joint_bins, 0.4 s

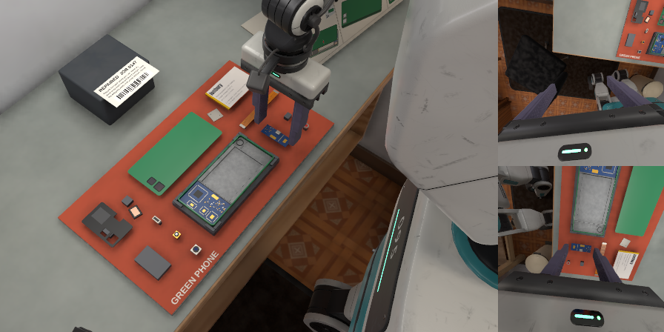R joints 127 58 -120 128 -73 80 -10, 348 -236 47, 0 1 -100, 96 -28 0, 62. L joints -15 130 43 108 134 -96 41, 352 284 235, 0 0 -100, 0 -100 0, 128. Torso joints 304. Camera 229 229 709, 17 -48 -86, -93 -37 2

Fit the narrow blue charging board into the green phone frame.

125 128 127 129 125 126 129 123 128 128 128 128 128 128 128 255 128
